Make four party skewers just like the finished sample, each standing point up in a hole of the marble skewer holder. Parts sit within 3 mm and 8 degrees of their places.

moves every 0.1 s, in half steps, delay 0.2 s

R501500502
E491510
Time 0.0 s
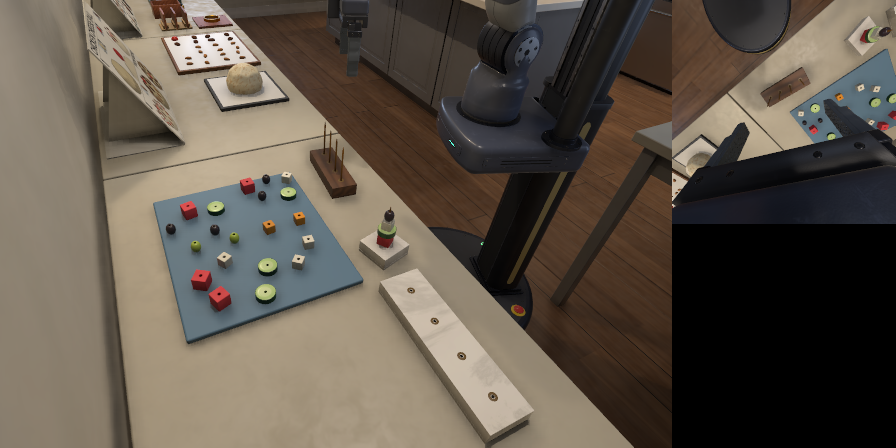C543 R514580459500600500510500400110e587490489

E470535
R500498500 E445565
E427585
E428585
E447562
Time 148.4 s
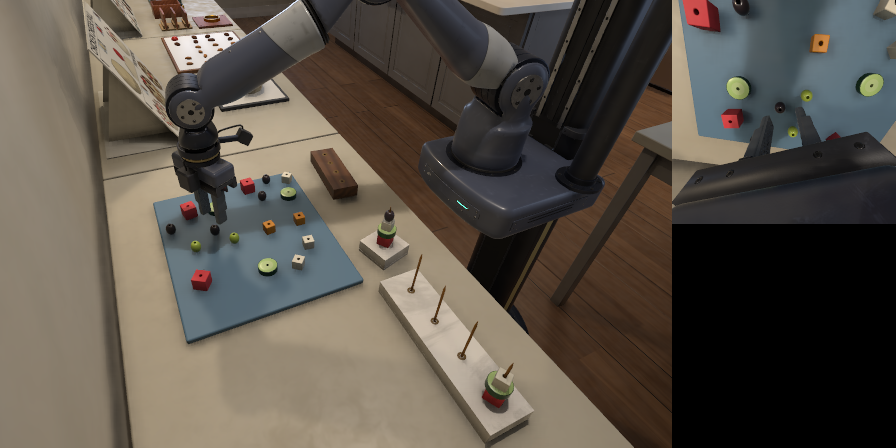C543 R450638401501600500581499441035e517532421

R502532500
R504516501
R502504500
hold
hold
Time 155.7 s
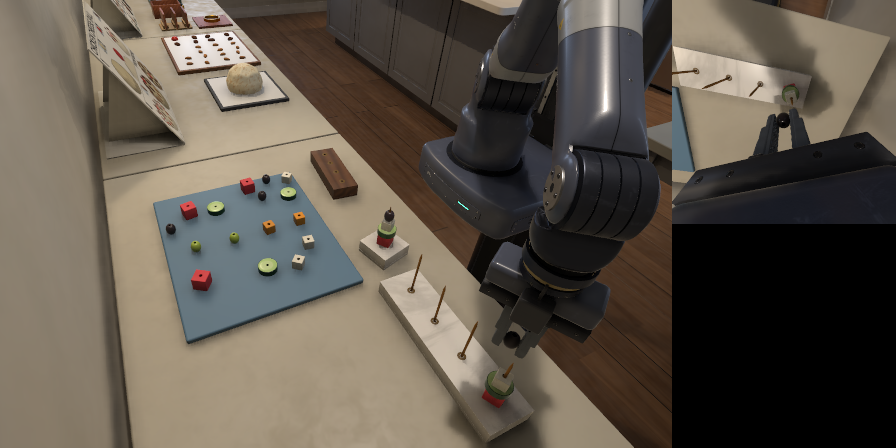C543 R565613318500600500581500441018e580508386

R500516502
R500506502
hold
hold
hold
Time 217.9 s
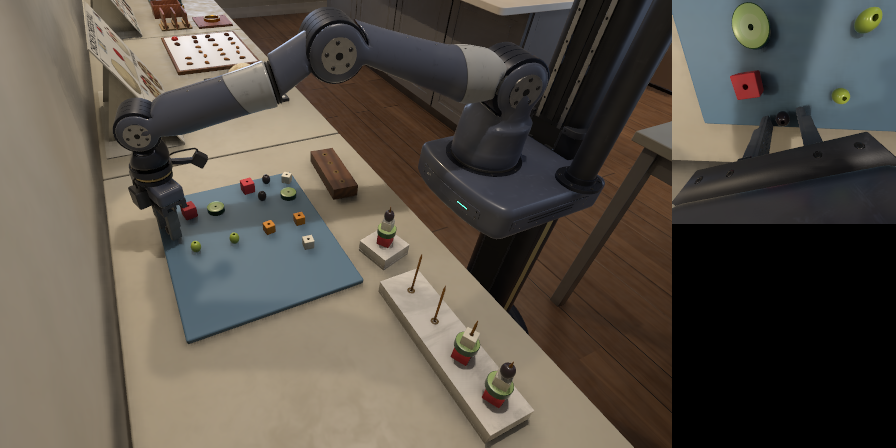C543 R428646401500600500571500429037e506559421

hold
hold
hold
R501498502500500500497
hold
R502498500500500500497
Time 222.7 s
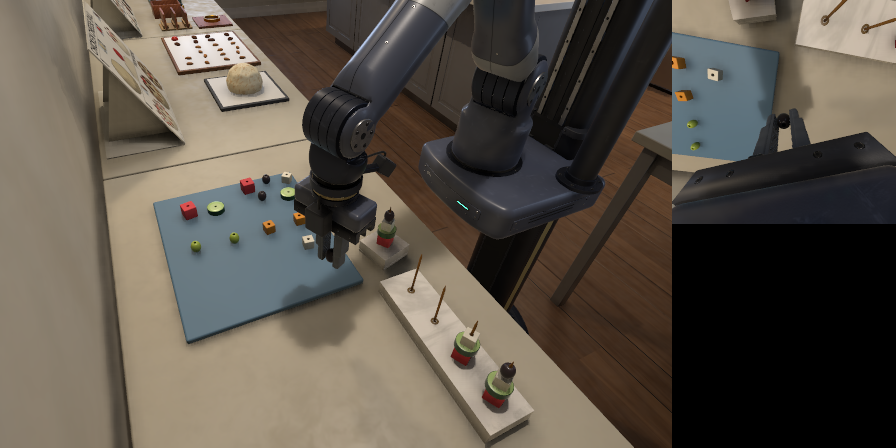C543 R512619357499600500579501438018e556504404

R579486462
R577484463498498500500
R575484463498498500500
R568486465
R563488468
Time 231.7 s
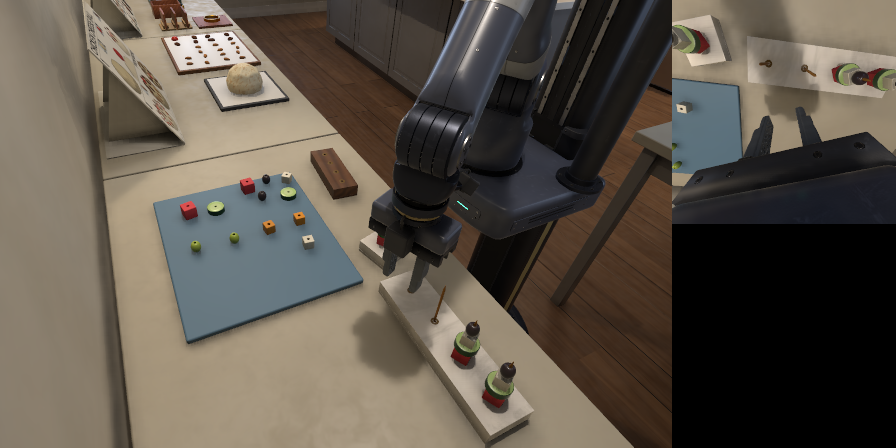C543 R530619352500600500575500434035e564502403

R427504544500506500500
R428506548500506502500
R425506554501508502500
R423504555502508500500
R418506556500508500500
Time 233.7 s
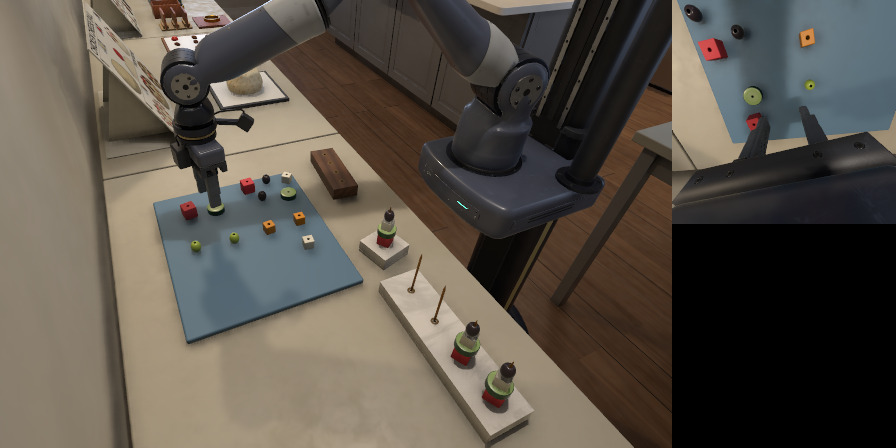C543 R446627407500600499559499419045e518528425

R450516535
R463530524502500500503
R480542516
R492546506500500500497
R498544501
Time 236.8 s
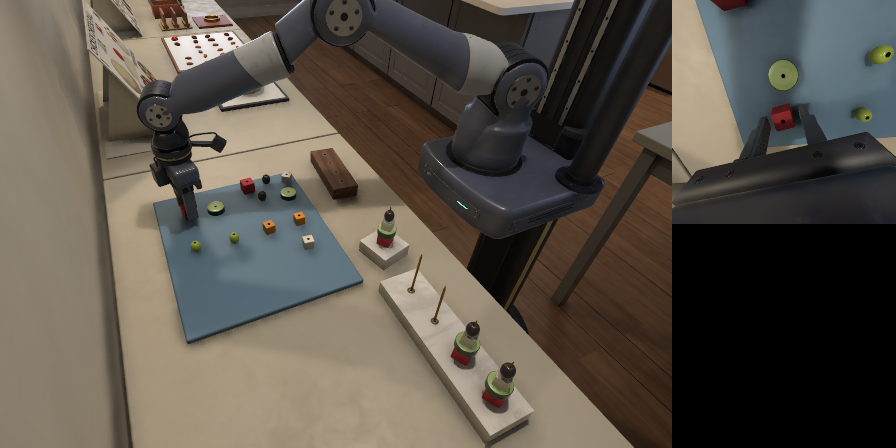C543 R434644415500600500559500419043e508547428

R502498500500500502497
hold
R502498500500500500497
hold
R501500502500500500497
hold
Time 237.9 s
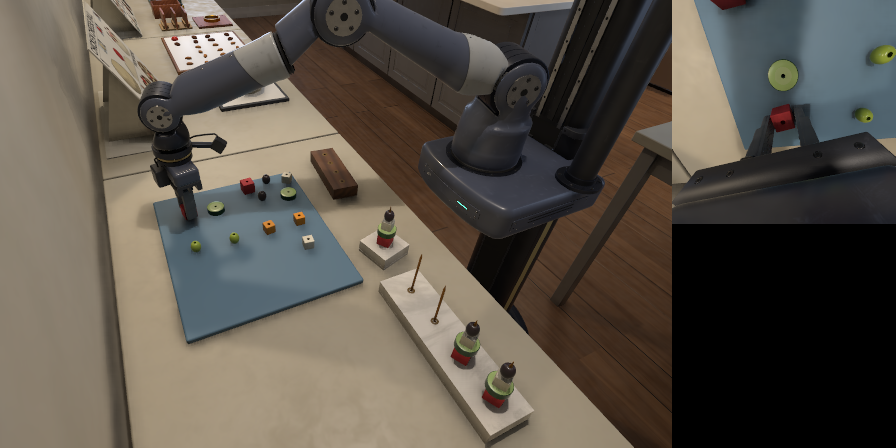C543 R434644415500600500559500419029e508546428

hold
R502498500500500500497
hold
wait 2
R500484500
R500470500
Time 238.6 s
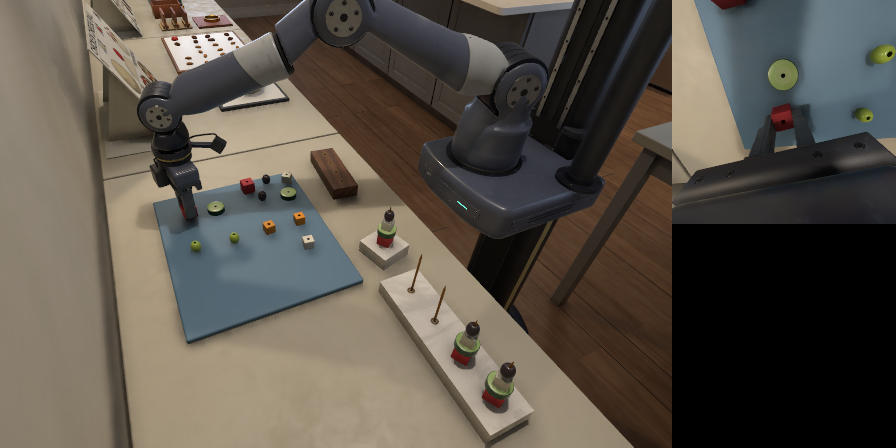C543 R434644415500600500559500419026e508547428

R502460500
R506456499
R516454494
R528456488
R540468479500498500500
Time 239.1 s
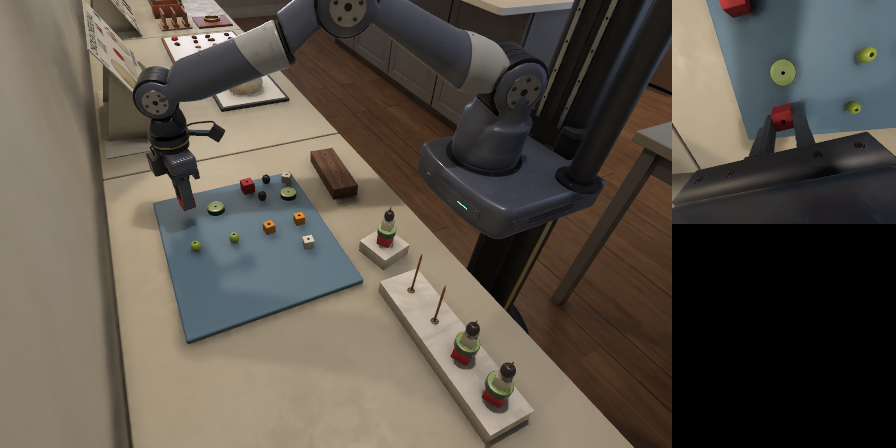C543 R434635414500600500559500419026e511540428

R552480472500494500500
R559484467500494500500
R564484464500494500500
R568484465500494500500
R571484464498494500500
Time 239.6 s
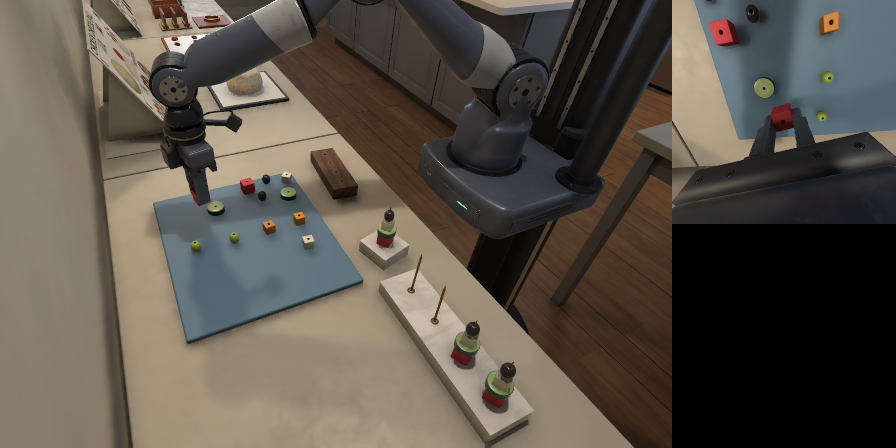C543 R449628406500600500562500422026e520526425

R574484460499492498500
R576484459500492498500
R578484457500492500500
R580482458500492500500
R580482458500492500500
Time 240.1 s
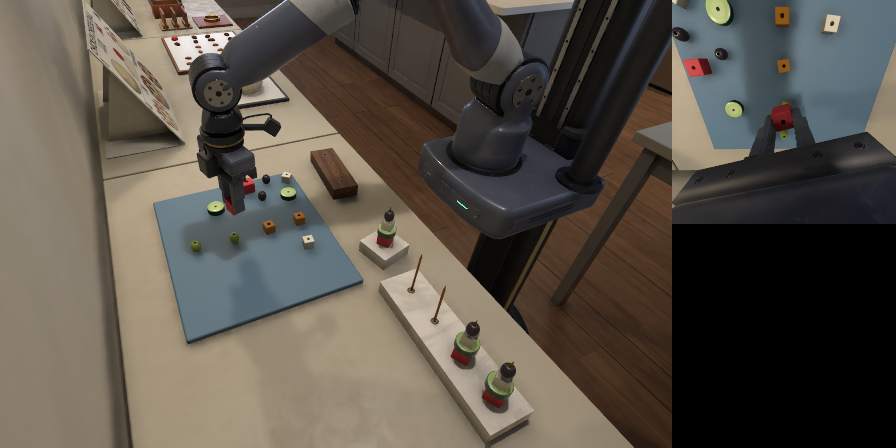C543 R467624396500600500567500426026e532514420

R580482458500492500500
R583482454499492498500
R585484455499492498500
R585484455500492500500
R583482454500492500500
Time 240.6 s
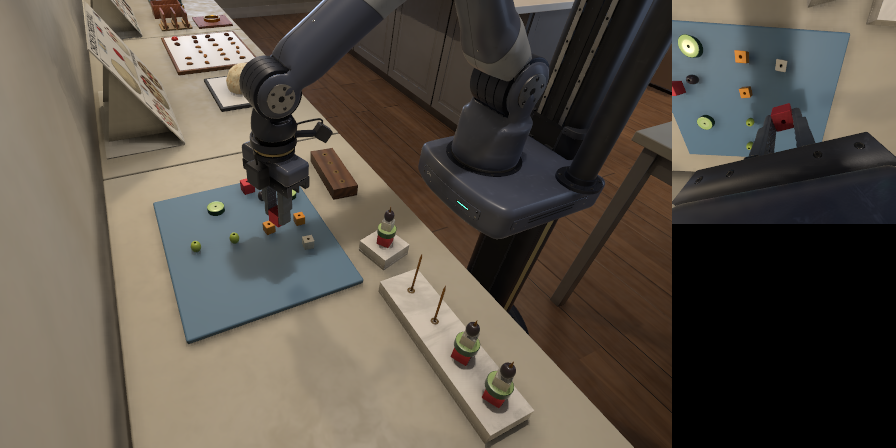C543 R489620383500600500573500431026e545505415

R581484456500492498500
R578486457499492498500
R578486457498494500500
R580486460500494500500
R578484459500492500500
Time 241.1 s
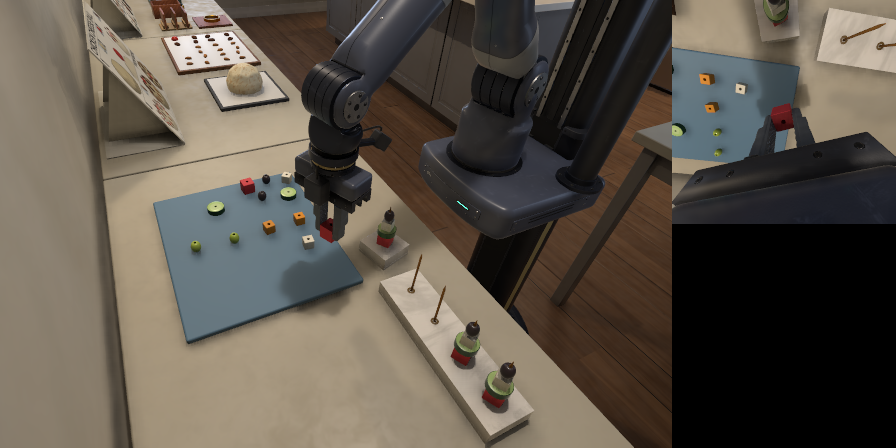C543 R513616369500600500578500437026e558500412

R572484460499494498500
R569486463499496498500
R564488466
R561490468
R559492469
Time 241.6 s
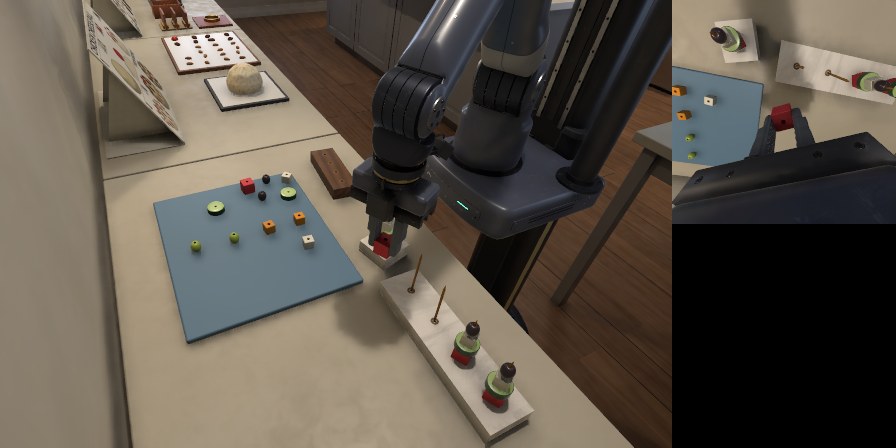C543 R533612358500600500581500441026e569497410

R555494470
R550498471
R543504475
R535510482
R521516491
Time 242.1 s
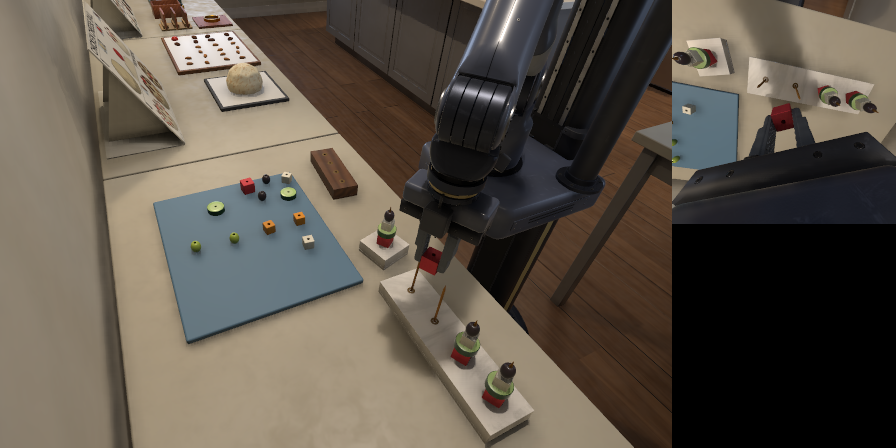C543 R547611350500600500581500441026e574497407

R506520499500500500500
R501516502
R500508502
R500502502
hold
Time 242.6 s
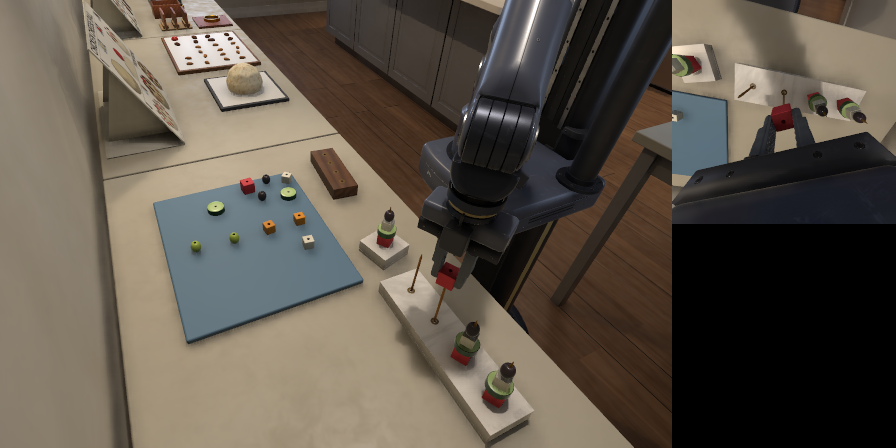C543 R550616348500600500581500441026e574498404

hold
hold
hold
R499498504
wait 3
R500500502
R501500504
R501502504
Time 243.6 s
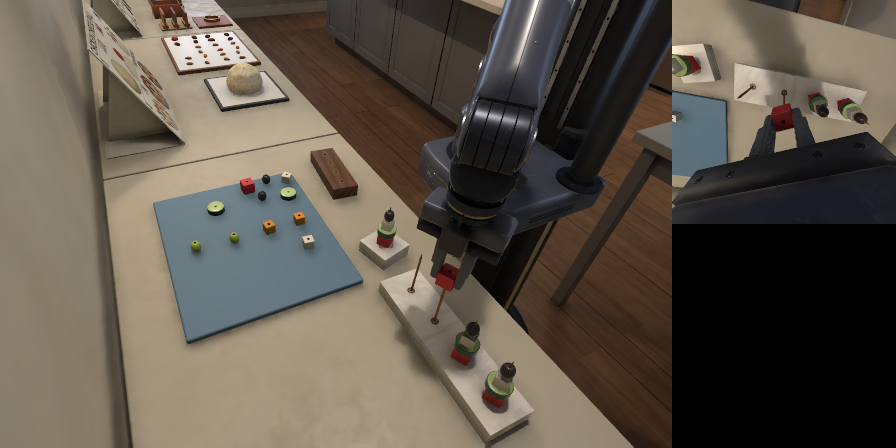C543 R550616348500600500581500441026e574498404

R499502504
R500504502
hold
R500502502
R500504502
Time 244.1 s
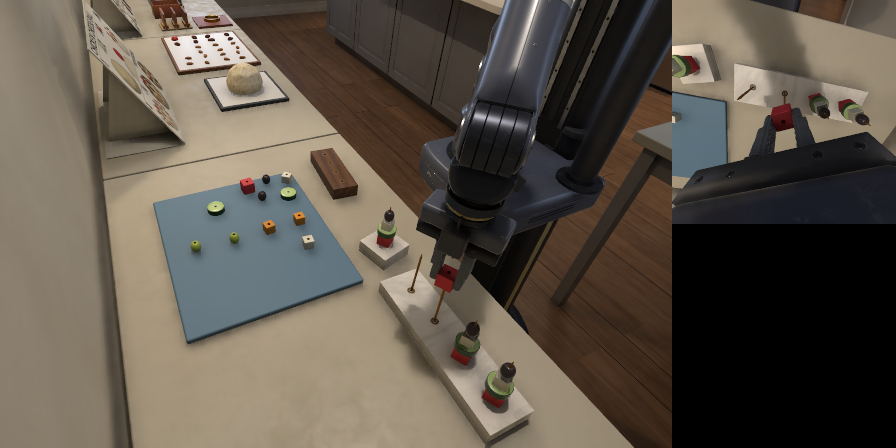C543 R550617349500600500581500441026e574498403

R500506502
R500504502
R501504502
R501506504
R501508502
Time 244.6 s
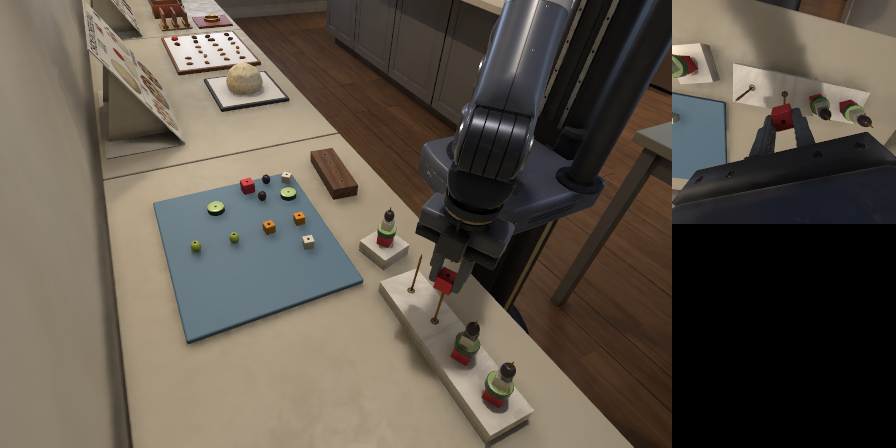C543 R550618349500600500581500441026e574499402

R501508502
R503510503
R501510504
R501510504
R501510502
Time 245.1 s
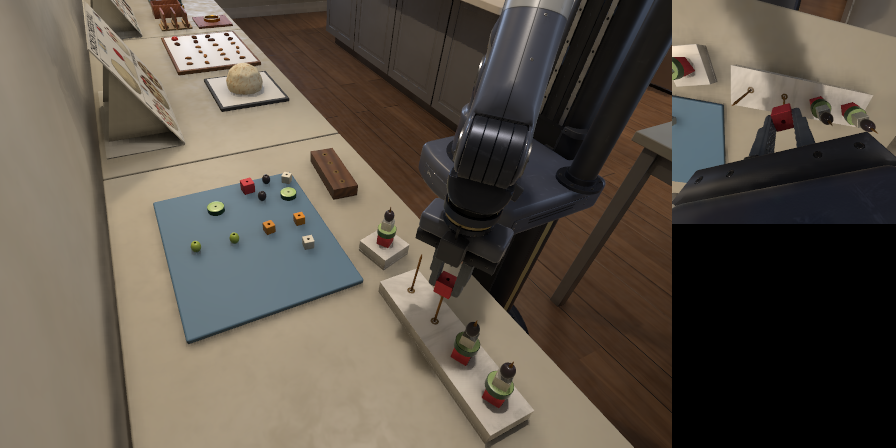C543 R551621349500600500581500441026e573500401

R500510502
R500510502
R499510504
R501510504
R499510504
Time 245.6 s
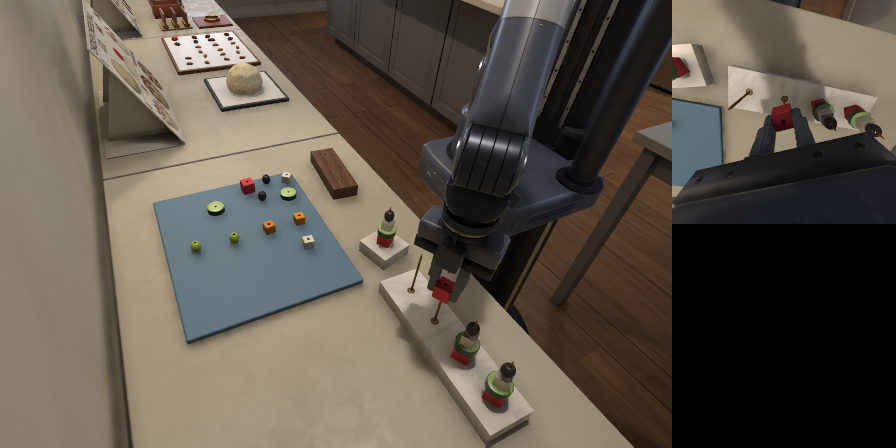C543 R551625349500600500581500441026e572501399

R500510502
R500510502
R500510502
R500508502
R500508502
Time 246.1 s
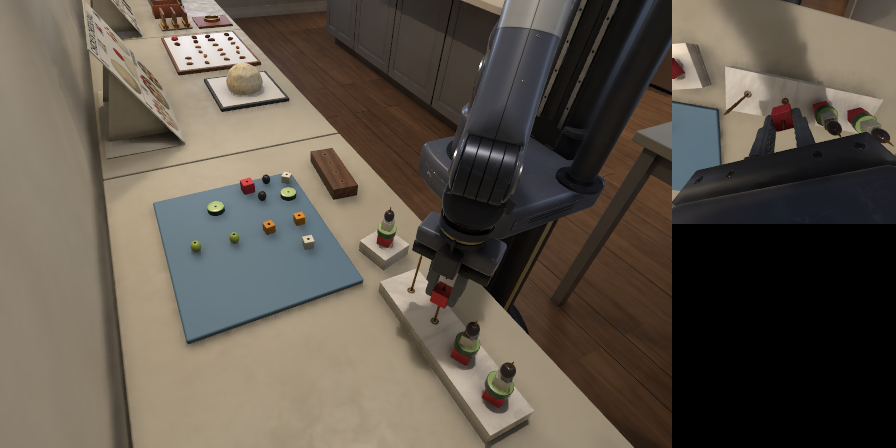C543 R551628349500600500581500441026e571503397

R500510502
R501510502
R501510502
R500510502
R500510502
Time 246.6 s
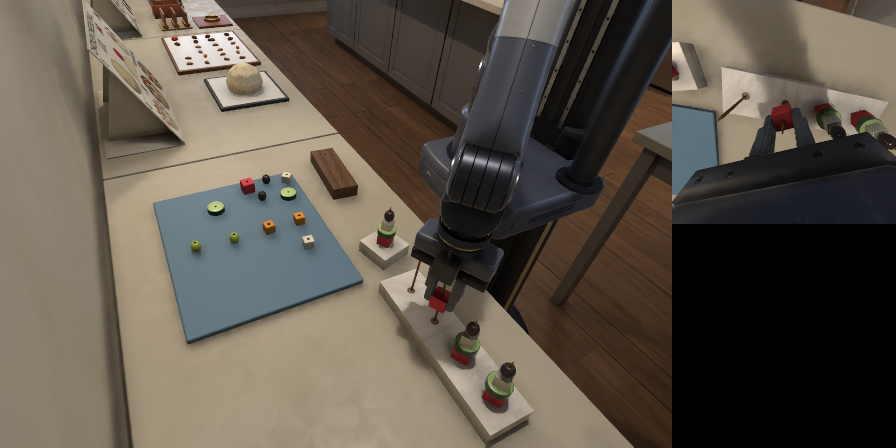C543 R551631349500600500581500441026e571504395

R500510502
R500510502
R500510502
R500510502
R500510502
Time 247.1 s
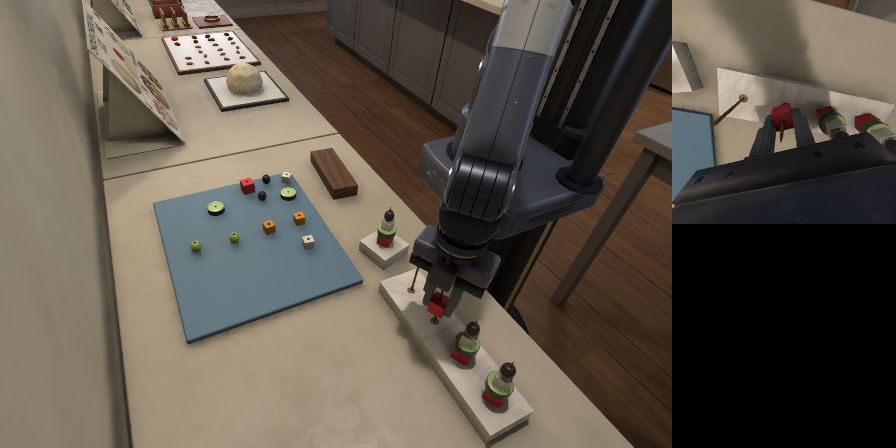C543 R551634349500600500581500441026e570506393

R500510502
R501510502
R501510502
R500510502
R500508502
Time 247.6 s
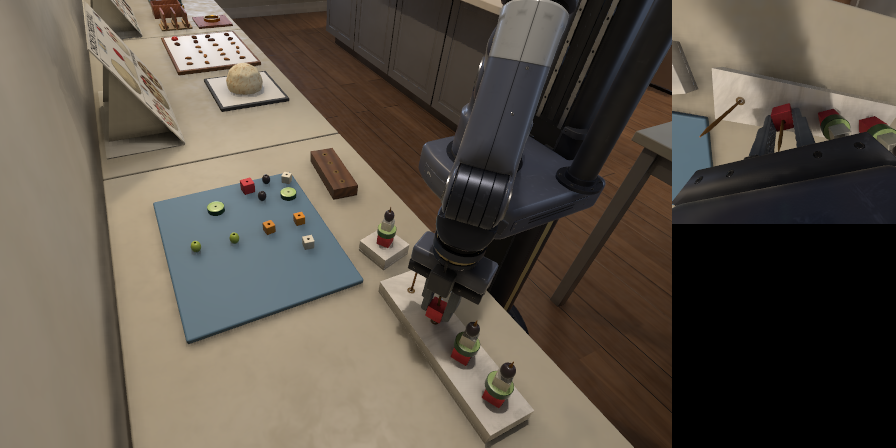C543 R551637349500600500581500441026e569507391

hold
R501502504
R501502504
R500502502
R500502502
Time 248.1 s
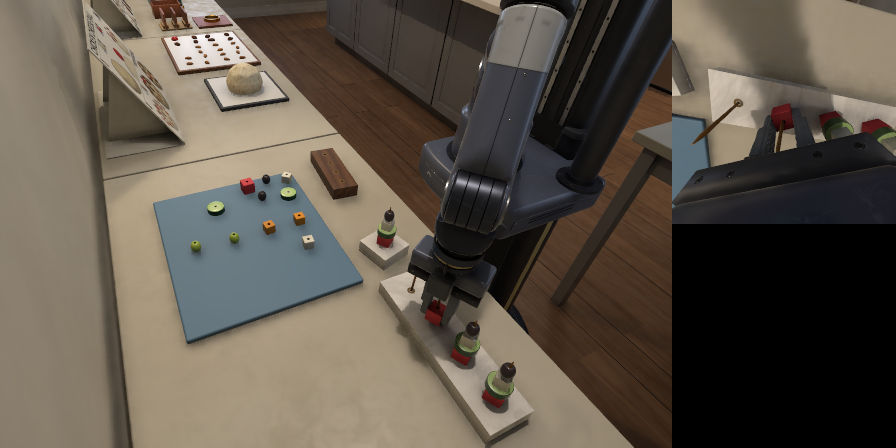C543 R551639349500600500581500441026e569508390

R500502502
R501502504
R501502504
R500498502
R500498502
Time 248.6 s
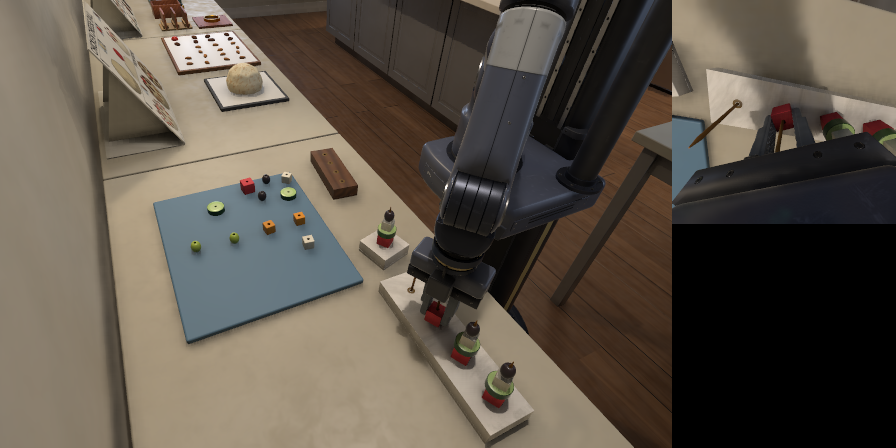C543 R551639349500600500581500441026e568509390

hold
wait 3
R500498502500500500512
hold
hold
hold
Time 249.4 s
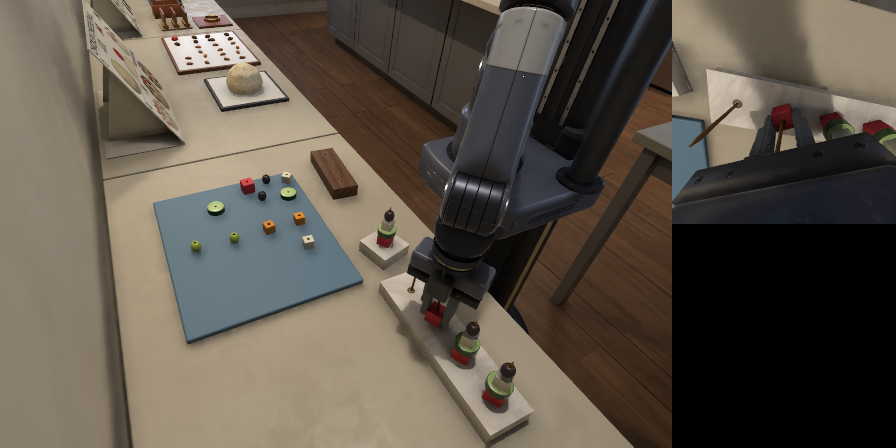C543 R551639349500600500581500441032e568509390

hold
R501488504
R499472504
R500456502
R500444500
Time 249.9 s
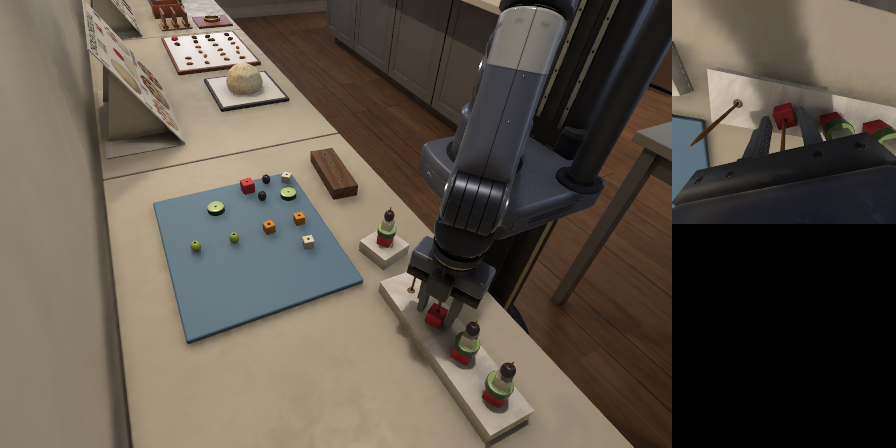C543 R551637349500600500581500441038e569507392

R500438500
R500438502
R501448504
R501458504
R501474502
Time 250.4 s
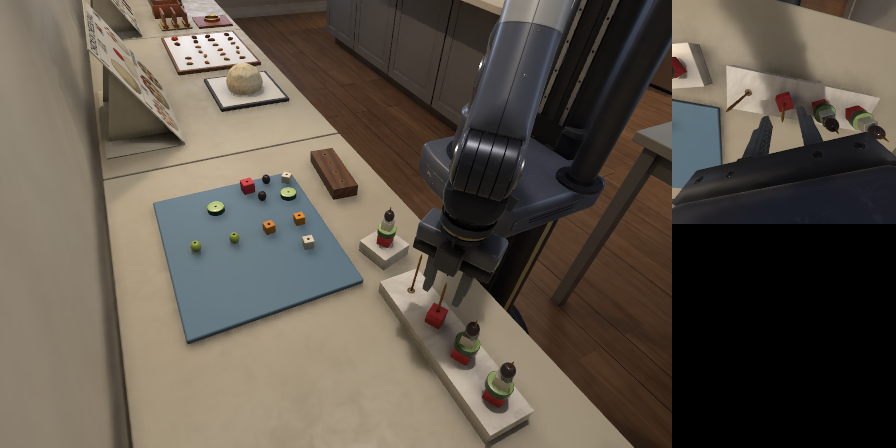C543 R551622349500600500581500441038e573500401

R500488502
hold
R500498500
hold
hold
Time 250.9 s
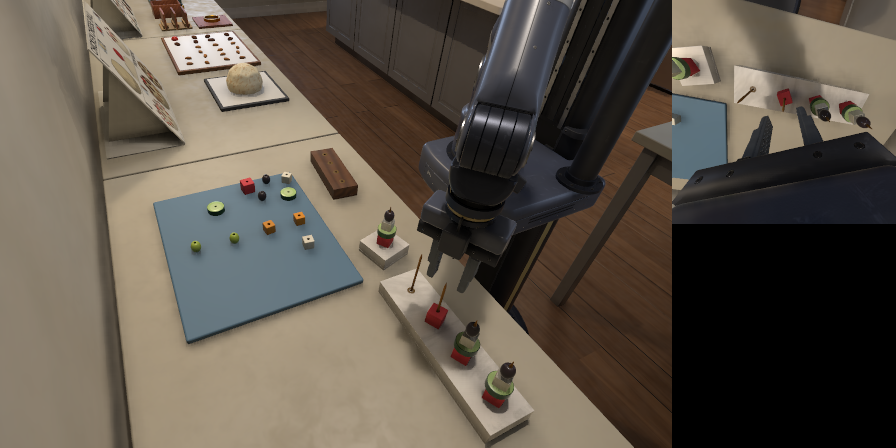C543 R551618349500600500581500441038e574498403

R487500509500500500504
R475500519
R465498526
R462498530
R455500532
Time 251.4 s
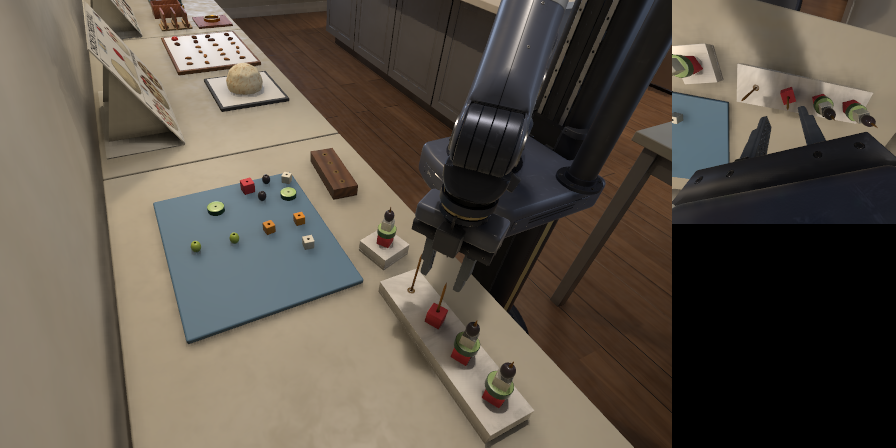C543 R546618352500600500581500441042e572498405

R450502535
R445502540
R441504541500500500505
R436506544
R433508547
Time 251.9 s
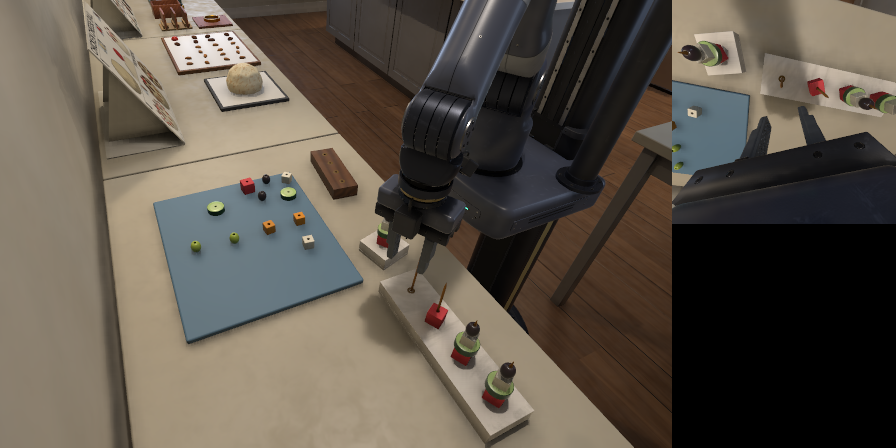C543 R532618362501600500581499441044e566498409

R431508547
R427508546
R422508549
R421508553500500502503
R423508555
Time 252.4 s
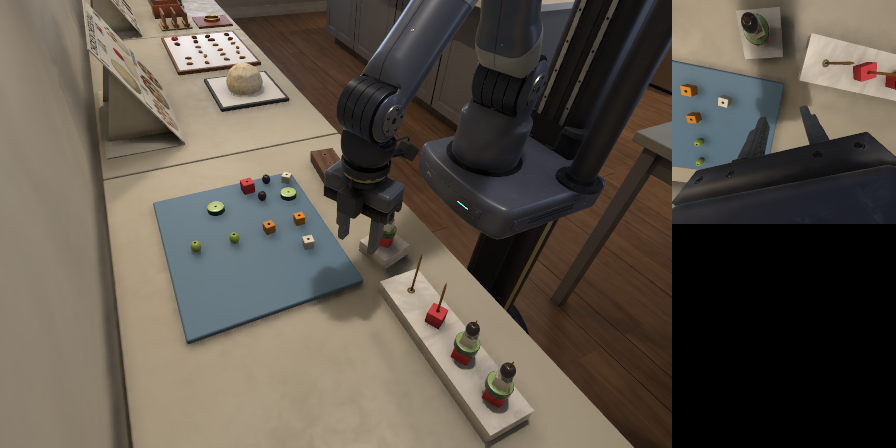C543 R512621374501600500581499441047e555501412

R423508555501500502504
R421508553
R419510554
R420510557500500500500
R420510559
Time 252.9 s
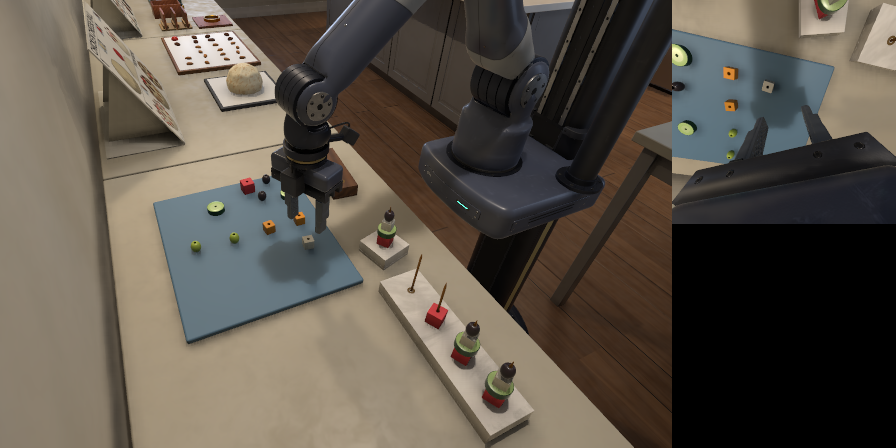C543 R492623388500600500581500441051e543506418

R420510559
R422508557500500502505
R425508554
R428510550500500500497
R433510547
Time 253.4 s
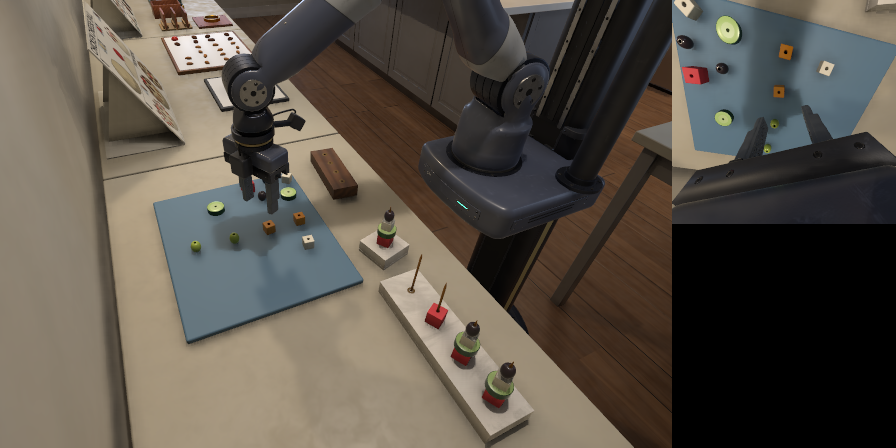C543 R470626403500600499581499441056e530514425

R433510545
R438510543
R445514538
R459528531
R472544522
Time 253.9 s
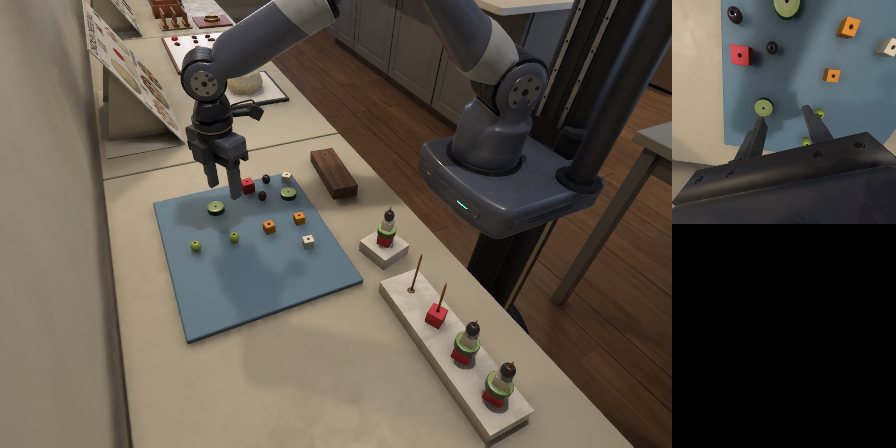C543 R451630417501600499581499441053e519524430

R487550511
R495548503
R502540500
R502530499
R502516499
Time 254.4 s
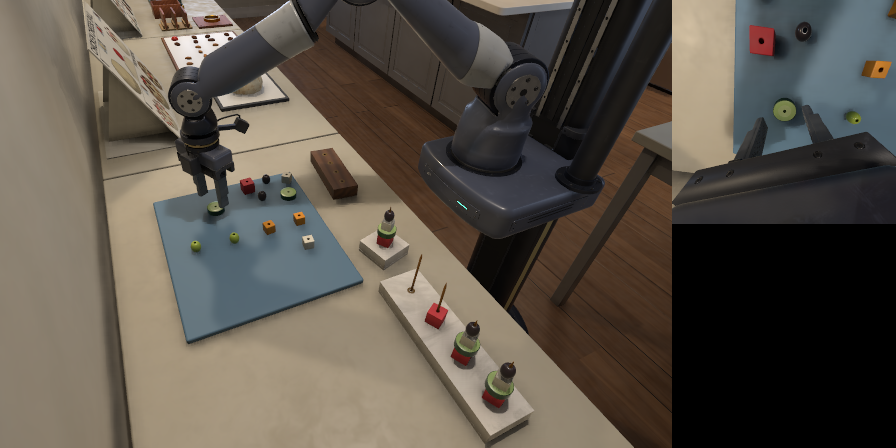C543 R446642420501600499581499441053e513534431

R502508500
hold
R500500500
hold
hold
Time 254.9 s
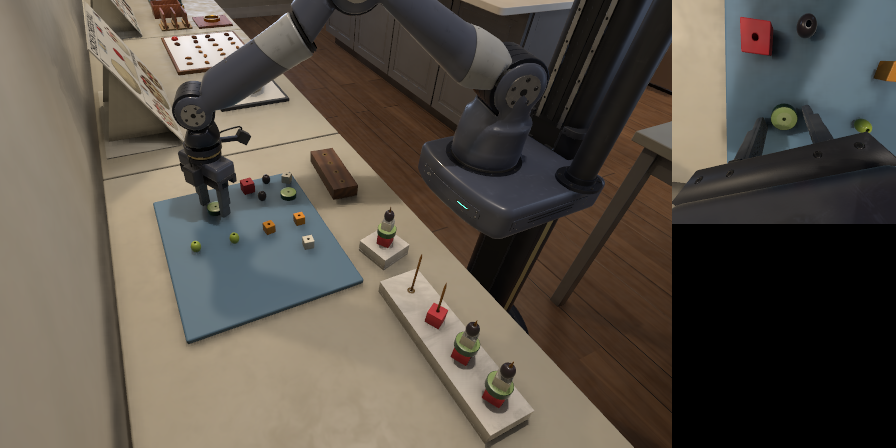C543 R447645420501600500581499441053e513535431

hold
hold
hold
R504498501
R504498499
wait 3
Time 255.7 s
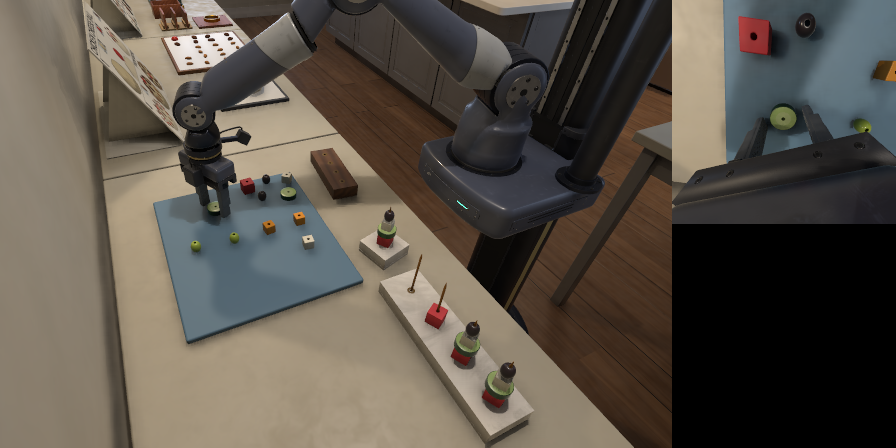C543 R447645419500600500581499441053e513535430

R502502500
R502506500
hold
hold
R501498502500500500497
hold
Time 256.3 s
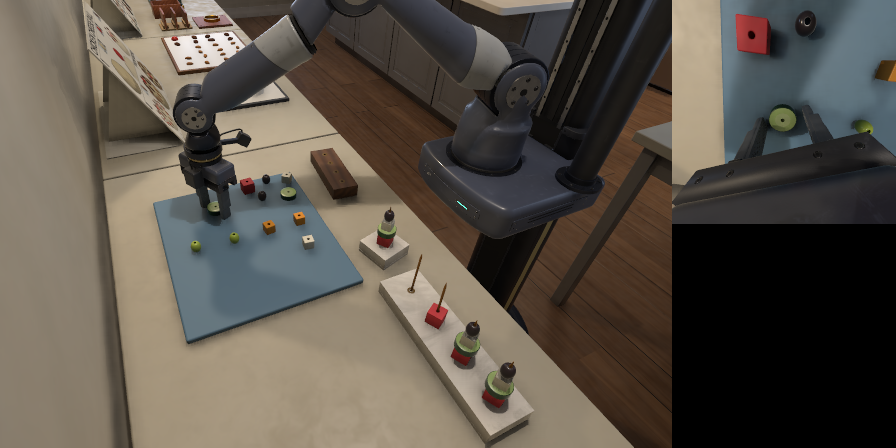C543 R447646419500600500581499441053e512536430

R502500500500500500497
hold
R502498500500500502497
hold
R500498502500500500497
